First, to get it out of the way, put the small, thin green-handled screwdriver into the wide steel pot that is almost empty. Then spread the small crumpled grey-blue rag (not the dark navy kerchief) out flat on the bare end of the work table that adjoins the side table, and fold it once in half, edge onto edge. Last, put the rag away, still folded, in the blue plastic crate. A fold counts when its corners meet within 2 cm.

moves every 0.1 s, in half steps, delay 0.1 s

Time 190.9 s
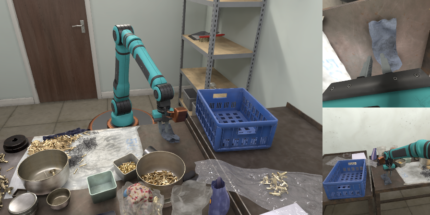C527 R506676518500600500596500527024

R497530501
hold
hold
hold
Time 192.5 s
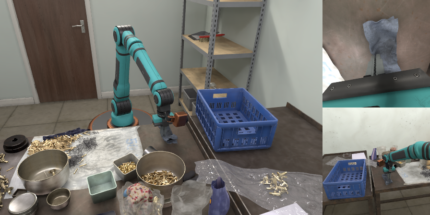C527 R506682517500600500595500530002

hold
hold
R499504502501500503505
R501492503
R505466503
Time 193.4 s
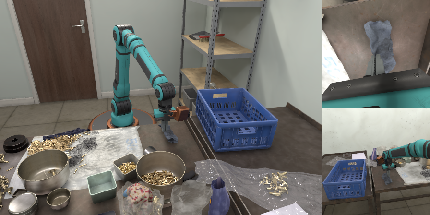C527 R508668518500600499596500529002

R513352505500514500500
R511350505503516499500
R511350505500516500500
R514350507500516500500
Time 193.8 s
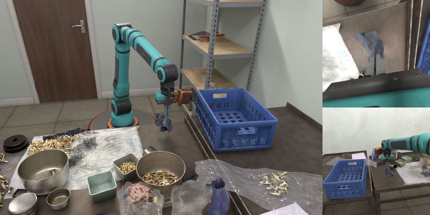C527 R510648518500600500598500522002

R527356509500516500500
R548364516500518500500
R572382521500516500500
R598408528
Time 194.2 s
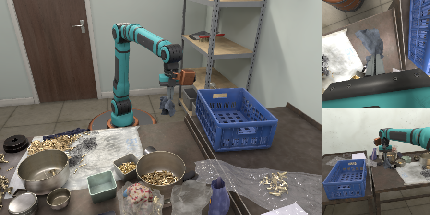C527 R517622520500600499599500511002

R619436531
R633464534
R641484536
R643494537
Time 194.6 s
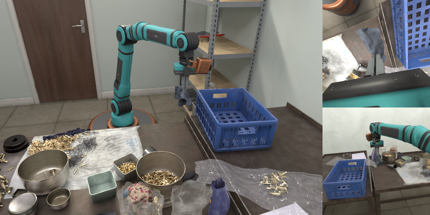C527 R534614524499600499600501509002

R642496539
R642496539501500498500
R642498539
R643500537
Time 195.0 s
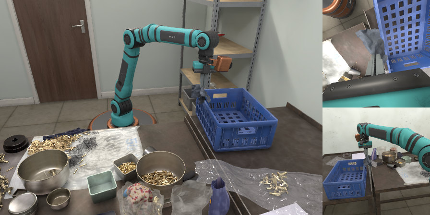C527 R561614531499600500600501509002

R643498537
R643498537
R640504538
R638516537
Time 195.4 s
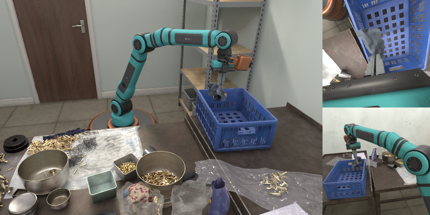C527 R584614536499600500600501509002

R628538536
R610568531
R585598523
R554622517
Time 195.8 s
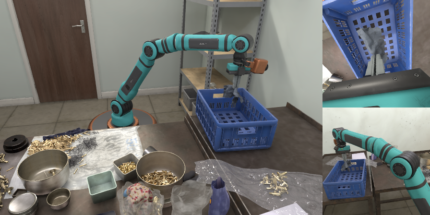C527 R602622540499600500600501510002

R527634509
R509640505
R498636504
R488624501
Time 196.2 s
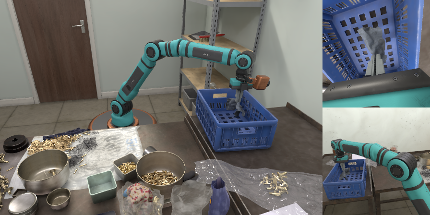C527 R608647542499600500600501509002

R476608499
R463590497
R453576496
R446568495
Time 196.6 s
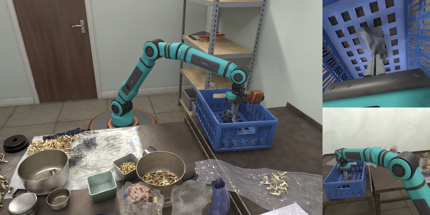C527 R603663541500600500600500510002

R445564494
R445558494
R448552496
R450544497
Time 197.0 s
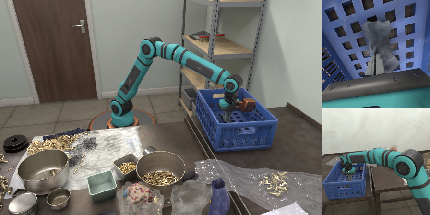C527 R596673540500600500600500509002

R457536496
hold
R485508499
hold
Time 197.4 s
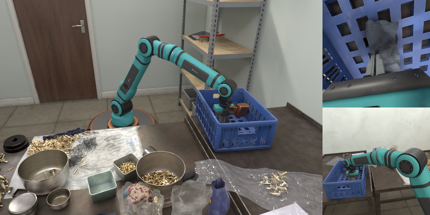C527 R590679540500600500600500509002

hold
hold
R499496502500500500522
hold
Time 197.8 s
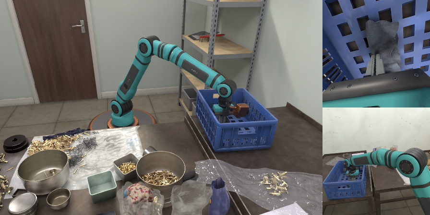C527 R589679540500600500600500509004

hold
hold
hold
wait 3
R497478501
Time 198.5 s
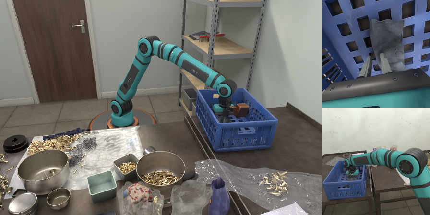C527 R589679540500600500600500509024

R497460501
R497440501
R496430503
R495412504
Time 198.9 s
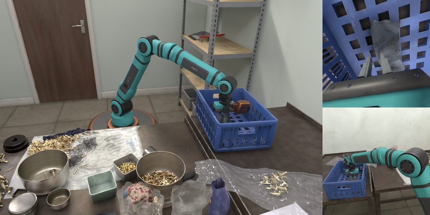C527 R589672540500600500600500509024

R495392504
R495372506
R495360506
R494354508
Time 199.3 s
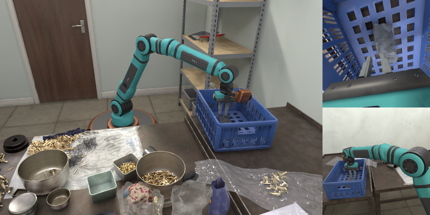C527 R589656540500600500600500509024

R494352508
R494352508
R495356506
R493372505
